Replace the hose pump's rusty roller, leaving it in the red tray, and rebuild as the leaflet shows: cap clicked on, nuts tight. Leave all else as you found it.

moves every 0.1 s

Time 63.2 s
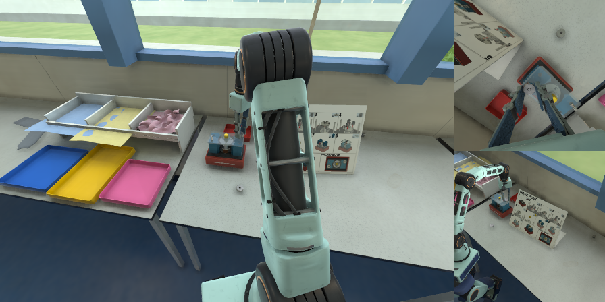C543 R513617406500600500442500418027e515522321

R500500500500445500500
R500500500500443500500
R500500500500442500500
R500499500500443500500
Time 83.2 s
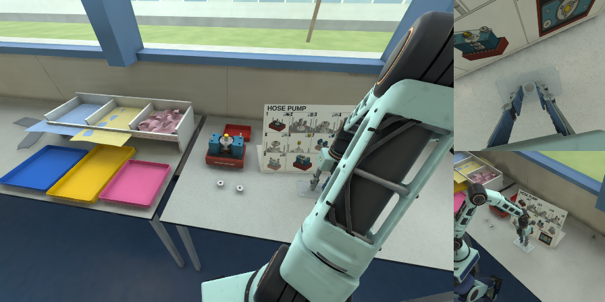C543 R591648357500600500599500485033e558516303

hold
hold
hold
R500499500
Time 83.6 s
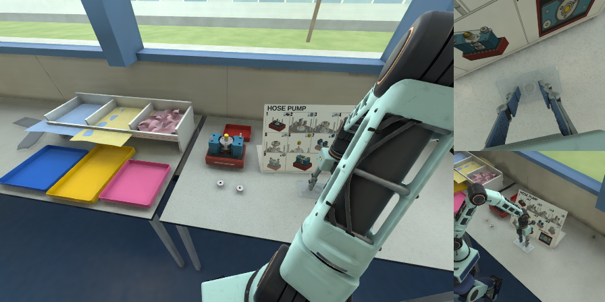C543 R591648357500600500599500485048e558516303

R500492500
R499481500
R495464502500498500500
R490452504500496500500
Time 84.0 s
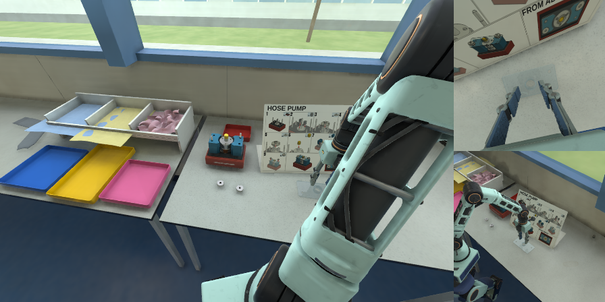C543 R590637357501600500599499486048e554513299

R481447509500492500500
R471449514500488501536
R460457519499484501500
R453466521499480500500
